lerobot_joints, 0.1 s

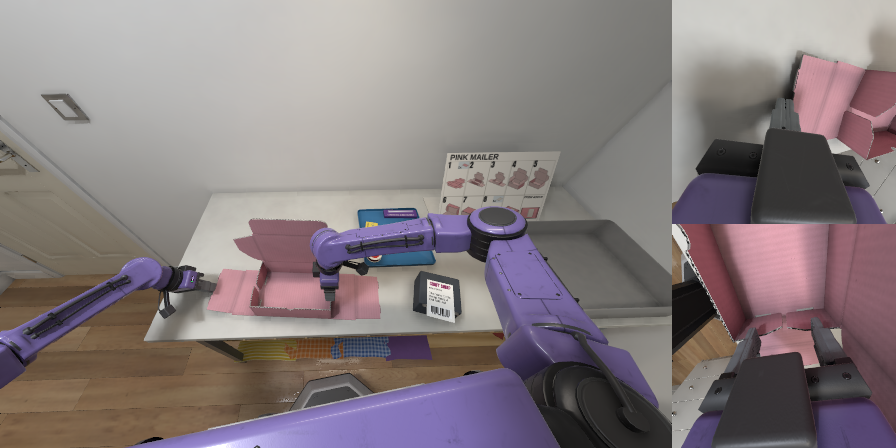R joints 80 28 77 106 -78 -90 26, 416 -42 81, 1 0 -100, 99 -16 1, 73. L joints 63 70 88 89 -60 -55 12, 495 344 24, 16 -40 -90, -19 -91 37, 0. Torso joints 817. Base. Head -9 50. Camera 122 -11 728, 63 -10 -77, -16 -99 0
{"right_j1.pos": 79.8, "right_j2.pos": 28.0, "right_j3.pos": 77.2, "right_j4.pos": 105.6, "right_j5.pos": -77.5, "right_j6.pos": -90.0, "right_j7.pos": 26.4, "right_grip.pos": 78, "left_j1.pos": 62.6, "left_j2.pos": 70.2, "left_j3.pos": 87.8, "left_j4.pos": 89.4, "left_j5.pos": -59.9, "left_j6.pos": -54.6, "left_j7.pos": 12.4, "left_grip.pos": 0, "t1.pos": 816.8, "forward.pos": 0.0, "left.pos": 0.0, "turn_left.pos": 0.0, "pan.pos": -9.4, "tilt.pos": 50.5}

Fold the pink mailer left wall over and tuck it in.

{"right_j1.pos": 78.9, "right_j2.pos": 28.0, "right_j3.pos": 77.0, "right_j4.pos": 104.4, "right_j5.pos": -78.1, "right_j6.pos": -89.2, "right_j7.pos": 25.3, "right_grip.pos": 79, "left_j1.pos": 59.1, "left_j2.pos": 65.5, "left_j3.pos": 91.3, "left_j4.pos": 77.4, "left_j5.pos": -36.6, "left_j6.pos": -65.5, "left_j7.pos": -1.9, "left_grip.pos": 6, "t1.pos": 816.0, "forward.pos": 0.0, "left.pos": 0.0, "turn_left.pos": 0.0, "pan.pos": -9.3, "tilt.pos": 50.5}
